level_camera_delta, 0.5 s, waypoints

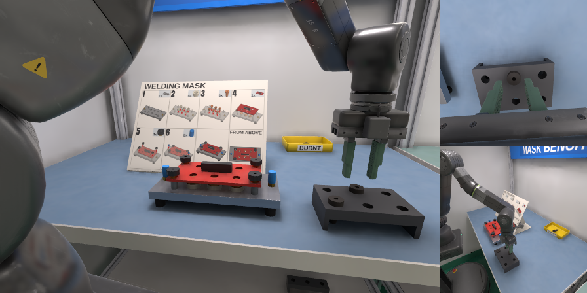R 273 177 418, 0 100 0, 98 0 -17, 35. Base. Camera 265, 0 28 96, 100 2 0

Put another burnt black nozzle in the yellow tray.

R500530500500500500500 B500500500
